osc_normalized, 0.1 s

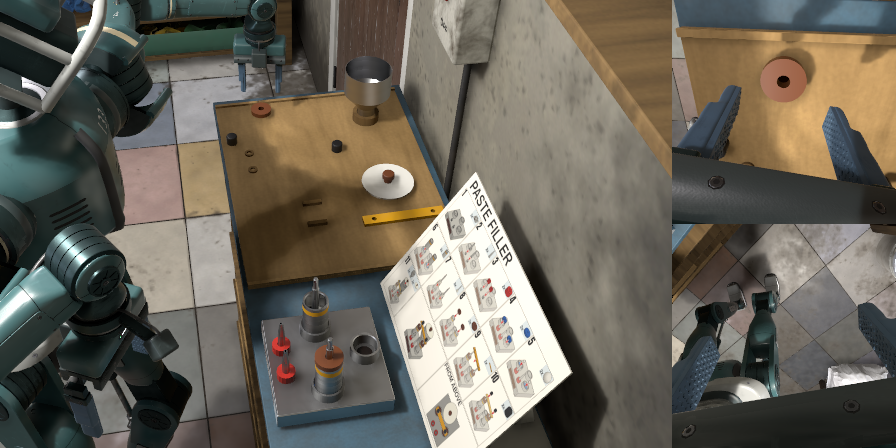R 310 -279 389, 0 0 -100, 0 -100 0, 110. L 102 706 88, -1 -1 -100, 95 31 -1, 66. Base. Camera 695 -754 1227, -19 68 -71, 95 30 3

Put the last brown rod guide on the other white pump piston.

[0.000, 0.000, 0.000, 0.000, 0.000, 0.000, -1.00, 0.000, 0.000, -0.064, 0.000, 0.000, 0.000, -0.19, 0.000, 0.000, 0.000]
